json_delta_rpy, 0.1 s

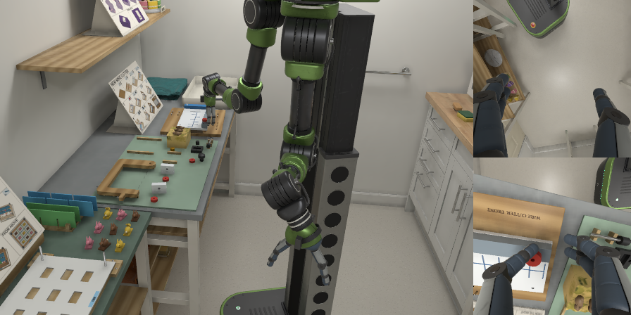R 203 -727 86, 0 0 -100, -2 100 0, 39, tips 0 -30 146, 12 26 146, -12 26 147. L 136 486 169, 0 -6 -100, -78 62 -4, 126, tips 0 75 145, 12 -74 147, -12 -74 147. Base. Camera 481 1324 949, -18 -87 -46, -98 19 3

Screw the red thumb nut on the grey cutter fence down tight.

{"right": {"position": {"x": 5.9, "y": 1.0, "z": 0.4}, "grip": 0.27}, "left": {"position": {"x": -0.5, "y": 0.4, "z": -0.1}}}
